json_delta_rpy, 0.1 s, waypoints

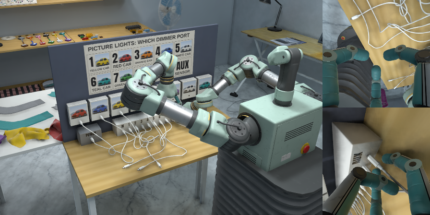R 628 36 37, 68 13 -72, -73 21 -65, 31, tips 0 28 102, 18 10 146, -18 11 147. L 421 257 228, 0 0 -100, 100 8 0, 28, tips 0 22 132, 19 -11 133, -19 -11 133. Base. Camera -650 927 924, 76 -46 -47, -51 -86 0

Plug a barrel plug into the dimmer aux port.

{"right": {"position": {"x": -6.7, "y": 1.9, "z": -0.5}, "rotation": {"roll": 0.3, "pitch": 3.9, "yaw": 1.3}, "grip": 0.21, "thumb": {"thumb_x": 0.0, "thumb_y": -0.1, "thumb_z": 0.0}, "index": {"index_x": -0.3, "index_y": -0.6, "index_z": -0.1}, "middle": {"middle_x": 0.2, "middle_y": 0.3, "middle_z": 0.4}}, "left": {"position": {"x": 0.4, "y": 0.2, "z": 0.2}, "rotation": {"roll": 0.2, "pitch": 0.0, "yaw": -0.2}, "thumb": {"thumb_x": 0.0, "thumb_y": 0.5, "thumb_z": 0.8}, "index": {"index_x": 0.1, "index_y": -0.1, "index_z": -0.1}, "middle": {"middle_x": -0.1, "middle_y": -0.1, "middle_z": 0.1}}, "base": {"forward": -0.1, "left": -0.9, "turn_left": 0.0}}
